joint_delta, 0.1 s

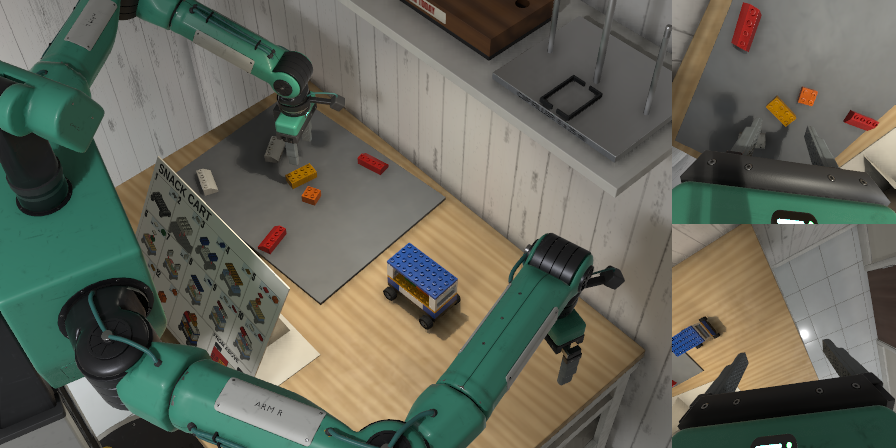R joints 97 55 -93 83 -87 92 -152, 655 -412 321, 0 0 -100, 0 -100 0, 110. L joints 89 56 -113 102 84 -67 1, 557 336 118, -1 0 -100, -72 -70 0, 63. Torso joints 726. Base. Camera 116 -1002 1580, 22 59 -78, 90 -42 -6

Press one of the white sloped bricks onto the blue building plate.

R498500499501499497500500 L485559500490495513469500 T503 B500500500
